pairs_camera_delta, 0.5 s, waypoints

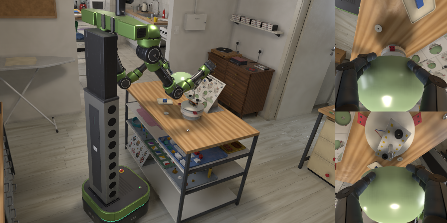R 224 -211 2176, -48 70 53, -31 43 -85, 74, tips 0 -43 146, 12 41 147, -12 55 146. L 13 -273 2258, 28 93 23, 54 -35 77, 74, tips 0 45 145, 12 -40 147, -12 -53 146. Base. Camera 1093, 9 -88 -47

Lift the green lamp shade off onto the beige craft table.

R: position x=-7 y=-2 z=+5 rotation rx=-0.2 ry=+0.0 rz=+0.7 grip=-14 thumb thumb_x=+0 thumb_y=+2 thumb_z=+0 index index_x=+0 index_y=+2 index_z=+0 middle middle_x=+0 middle_y=-12 middle_z=+1 | L: position x=+5 y=+1 z=-1 rotation rx=-0.3 ry=+0.1 rz=-0.8 grip=-14 thumb thumb_x=+0 thumb_y=-3 thumb_z=+0 index index_x=+0 index_y=-1 index_z=+0 middle middle_x=+0 middle_y=+12 middle_z=+1 | base forward=+41 left=+127 turn_left=+5.6
